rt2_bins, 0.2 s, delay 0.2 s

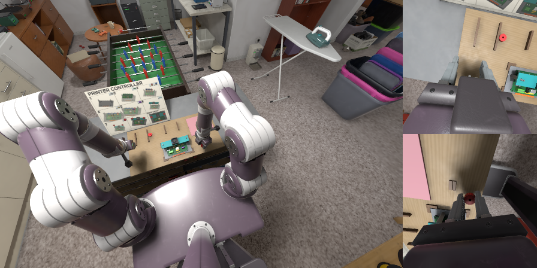R 347 -154 54, 1 0 -100, -94 -34 -1, 26. L 437 253 133, 48 8 -87, 3 -100 -8, 51. Base. Camera 6 -22 808, 48 -17 -86, -33 -94 0

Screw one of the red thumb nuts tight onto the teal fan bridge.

0 132 133 140 128 128 159 255 128 128 128 128 128 128 117 128 128 128
